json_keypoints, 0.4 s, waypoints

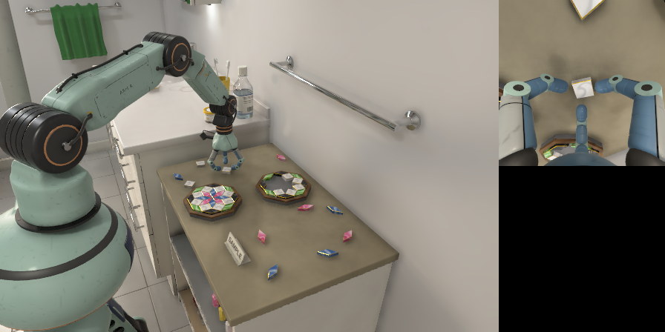R 507 364 19, 0 0 -100, 98 18 0, 44, tips 0 -31 132, 26 15 132, -26 15 132. Base. Camera 73 -761 732, 37 78 -51, 90 -43 -1
{"arm": {"points": [507.5, 364.2, 138.6, 476.0, 358.6, 18.6, 538.8, 370.2, 18.6], "thumb": [0.0, -30.6, 132.2], "index": [25.7, 14.5, 132.2], "middle": [-25.9, 14.6, 132.4]}, "base": [0.0, 0.0, 0.000]}

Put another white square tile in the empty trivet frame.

{"arm": {"points": [507.6, 364.1, 124.3, 476.3, 359.2, 4.3, 538.8, 369.6, 4.3], "thumb": [0.0, -30.5, 132.2], "index": [25.8, 14.7, 132.2], "middle": [-25.4, 14.9, 132.2]}}
